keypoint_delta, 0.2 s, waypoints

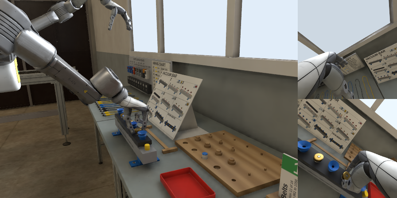R -59 322 813, -1 100 1, 93 0 36, 12, tips 15 31 134, 16 70 135, 7 49 68, -12 46 60. L -159 -91 1338, 0 100 0, -84 0 -54, 104, tips 9 10 133, 25 -112 135, 6 -113 135, -11 -113 131. Camera 415, -1 24 97, 100 5 0

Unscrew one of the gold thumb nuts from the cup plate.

R500499500496501498504501502t500498500i500503500r500500500 L500500500
